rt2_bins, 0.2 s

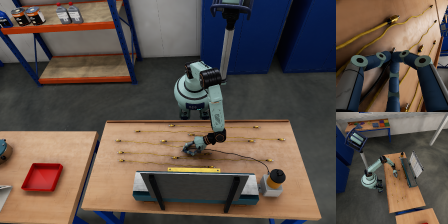R 485 -70 17, 11 -84 -53, -82 -37 43, 3, tips 0 -10 146, 7 3 143, -6 9 145. Base. Camera 1204 -18 1310, -62 -11 -78, -6 99 -10

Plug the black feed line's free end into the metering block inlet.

0 127 128 129 128 128 128 215 128 119 129 135 132 130 120 133 130 128 128 128
